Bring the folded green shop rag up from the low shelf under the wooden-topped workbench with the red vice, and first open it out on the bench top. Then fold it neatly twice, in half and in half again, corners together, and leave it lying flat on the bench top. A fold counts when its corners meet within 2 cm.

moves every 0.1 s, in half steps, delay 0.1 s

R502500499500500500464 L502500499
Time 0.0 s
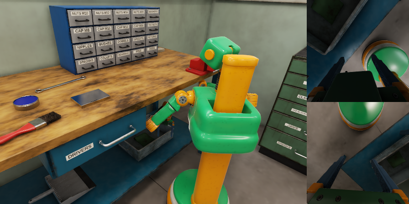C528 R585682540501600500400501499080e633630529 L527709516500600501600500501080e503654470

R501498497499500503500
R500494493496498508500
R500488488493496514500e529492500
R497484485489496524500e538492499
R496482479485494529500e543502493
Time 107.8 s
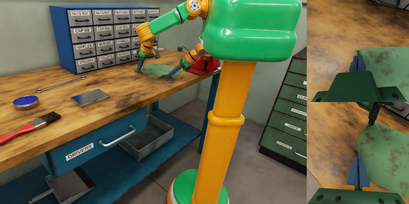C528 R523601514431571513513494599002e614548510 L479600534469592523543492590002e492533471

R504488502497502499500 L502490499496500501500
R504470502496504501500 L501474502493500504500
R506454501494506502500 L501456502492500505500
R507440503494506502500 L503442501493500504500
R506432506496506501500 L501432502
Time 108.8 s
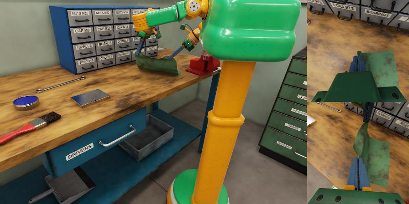C528 R525572517432572516523500597002e615540517 L479571536467593517544500590002e488522476

R503412501501506502500 L499412503
R503414498501504502500e479452519 L498414501
R502414496e482436524 L500414500
R502418496499502503500e488426525 L500416500
R502424496499504503500e489424519 L497422499
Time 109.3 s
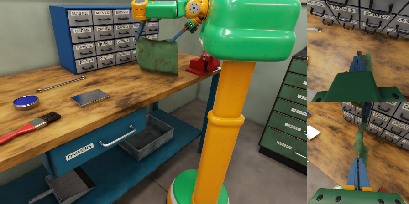C528 R525549518432571519527500596002e610528522 L478548536467593516545500589002e486511479

R502440496e494436513 L499440498
R502462496501500502500e497456507 L500462500
R503482498e497474502 L500480500
R503494498
hold
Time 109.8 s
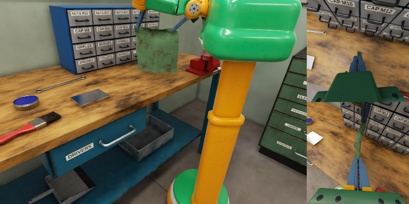C528 R525538518431570521528499596002e609514526 L478537536467593516545500590002e487500481

hold
hold
hold
hold
hold
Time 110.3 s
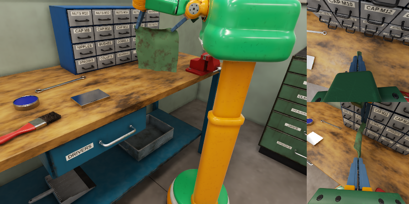C528 R525538518431570520528500596002e609514526 L478537536467593516545500590002e487500480

hold
hold
hold
hold
hold
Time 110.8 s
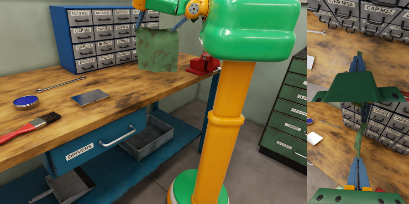C528 R525538518431570520528500596002e609514526 L478537536467593516545500590002e487500480

hold
hold
hold
hold
hold
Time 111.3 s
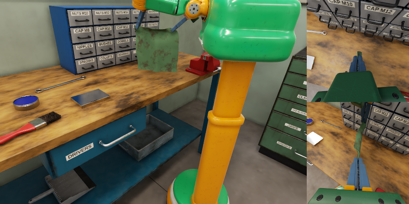C528 R525538518431570520528500596002e609514526 L478537536467593516545500590002e487500480

hold
hold
hold
hold
hold
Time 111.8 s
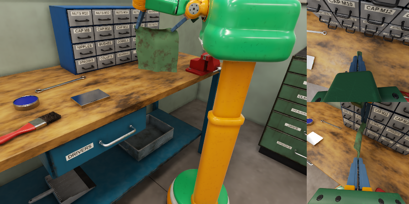C528 R525538518431570520528500596002e609514526 L478537536467593516545500590002e487500480

hold
hold
hold
hold
hold
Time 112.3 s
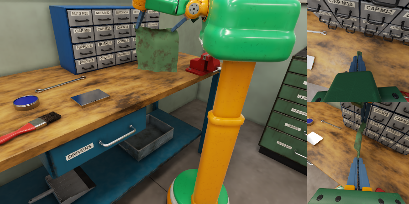C528 R525538518431570520528500596002e609514526 L478537536467593516545500590002e487500480

hold
hold
hold
hold
hold
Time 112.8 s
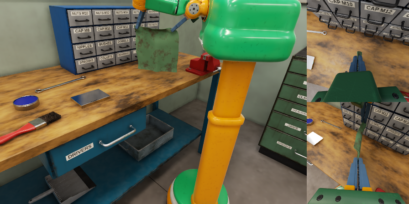C528 R525538518431570520528500596002e609514526 L478537536467593516545500590002e487500480

hold
hold
hold
hold
hold
R502504492 L500502493
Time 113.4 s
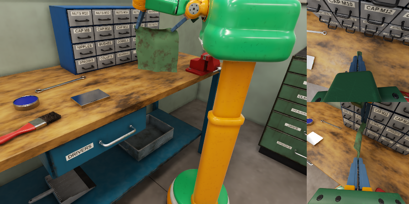C528 R525538518431570520528500596002e609514526 L478537536467593516545500590002e487500480

R500510486499498498500 L500508488503500501500
R498516479499496498500 L498516482
R497522478499494498500 L497522481504500502500
R502528492 L502526492e501542497
R510530508 L507528507503498501500e501514497
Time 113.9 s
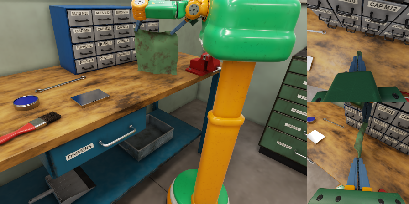C528 R524542515431570518525500597002e608515525 L477541533467592519545497589002e486510480

R516530528500502500500 L512528526504500499500e499488498
R519528540500504500500 L517528541507502496500
R522528548500506500500 L520526549508500495500
R522526552501506502500 L520524552509500496500
R524526554501506502500 L521526553511502495500
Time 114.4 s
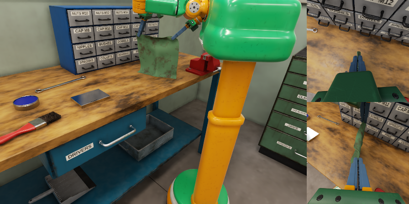C528 R528550525431570519528501596002e615520527 L481549543469593521544494590002e487504481

R524528554503508501500 L520528556512502492500
R524532554503508501500 L520530556512502492500
R524534554501508502500 L522530555513500494500
R522538552501510502500 L521534553513500494500
R521540551501510502500 L519538550513500494500
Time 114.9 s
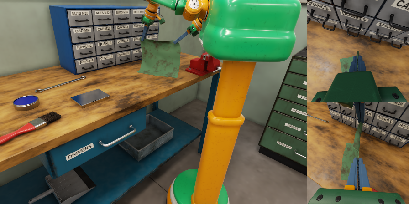C528 R533558540431568524534500594002e624525528 L486558558474592528543485589002e491493490

R521542546501508502500 L518540546513500494500
R521546543501508502500 L517544541512498492500
R519548540502510503500 L515546538510498493500
R515548533501510502500 L513546534510500493500
R515550526503508501500 L510546527511500495500e518512534
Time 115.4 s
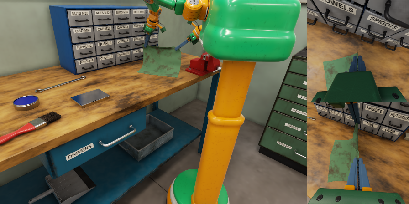C528 R537571552431566530541501591002e629531526 L490570570478591535541476588002e495494502

R512548521503506501500 L509544521509500496500e519510533
R509544513500506500500 L506540513508500497500e520508530
R506540506 L503536505e514512522
R506530501 L503528501e507518514
R504518499502502499500 L502516499e504514509
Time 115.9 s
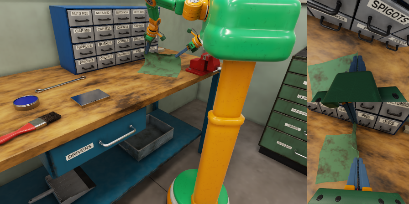C528 R539583556432566533544500590002e628537523 L492582575481590540540470587002e500497509

R503508498 L503508498
R502502496
L502498496
hold
hold
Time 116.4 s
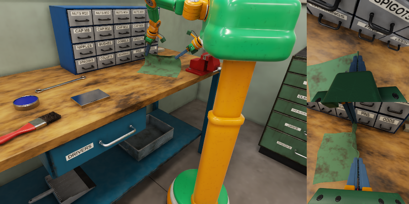C528 R539585557433566534545500589002e628538522 L492584575481590540540470587002e500498510

R502500492499500498500 L501500490
R502504484498498497500 L501504483498498501500
R502506474496496493500 L497506471494498502500
R501508466493494490500 L497508459489498502500
R501510461494490487500 L497510452489496502500
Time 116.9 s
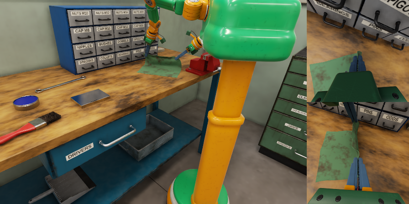C528 R539586553434569531543500590002e627538522 L492585571480591537539472588002e499498509

R500510460495488489500 L496510447491496504500
R500508457496488491500 L498508446489496505500
R501506454496488491500 L497508445488496503500
R500506457495488492500 L495508446488496503500
R501508458496488493500 L496508447489496505500
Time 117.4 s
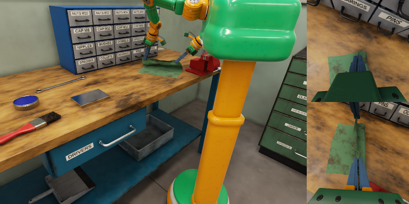C528 R538588542439576522534500594002e625537522 L490587558477593528537482591002e496496505

R501510461498492497500 L496510450489496505500
R501512461499494498500 L497512452489496505500
R501512461499494498500 L498510456492496505500
R500510464499494498500e496502498 L498508461492496505500
R502508474500496500500 L499506469493496504500
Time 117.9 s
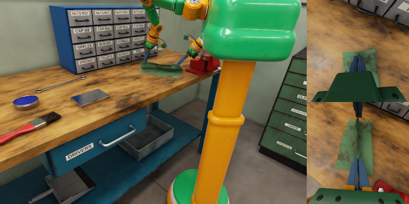C528 R537591533439578517527500596002e625539521 L489590546472594520535491593002e494496501

R502506482500496500500 L500506478
L500502486497498502500
L500500493
hold
L502500499500500500500
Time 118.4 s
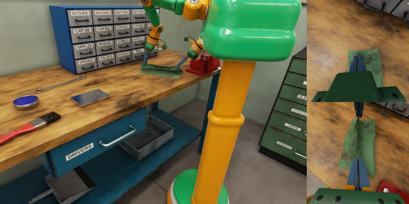C528 R537592530439578515525501597002e624539521 L489591542471594516533494594002e494497501

hold
L501498497
hold
hold
R503502493 L501502494
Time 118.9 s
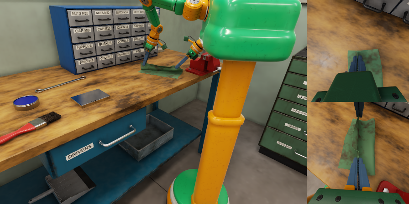C528 R537592530439577515525501597002e624539521 L489591542471594516533494594002e494497501

R500504488 L500504493498502501500
R498508482501502502500 L501508490498504504500
R499514477 L501512490496504505500
R499516477501502502500 L502514489495504503500
R497516478501502502500 L501514490495502503500
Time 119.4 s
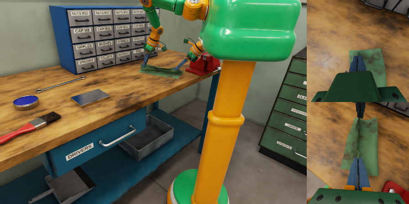C528 R536595526438577517526500597002e624542519 L488594541469594515536497593002e494498502

R498516479501502502500 L501514490
R499514484501502502500 L500514493498500501500
R501510487 L501510494498500501500
R502508492500502500500 L501506494
hold
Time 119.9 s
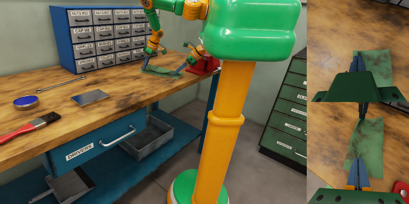C528 R535598522437576518528500596002e623546515 L488597539468594513536500593002e495500505

hold
hold
hold
R502500496500502500500 L503502501500502500500
R502500492 L505502504498504501500
R502500489500504500500 L508500504498506501500
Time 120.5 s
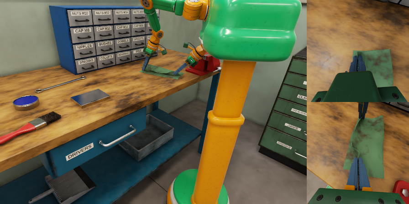C528 R535599522438576519529500596002e623546514 L488598540468594513537500593002e495500505

R503500491498504501512 L507500503500506500512
R501500487 L502500496
R497500485500500500515 L498500487500500500520
R495500482 L496500483
R497500481500500500514 L495500482501500502514
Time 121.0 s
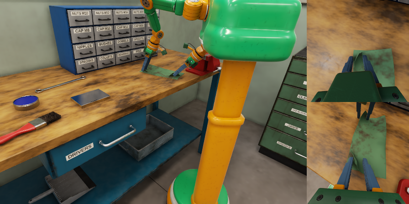C528 R534599519438576520531500595028e622548513 L489598539469594513540500592028e495500505

R498498482 L495498482
R497498485 L496498483500500500500
R500492488 L498492489
R500484493 L500482493e498488494
R502470496 L502468496e500476488
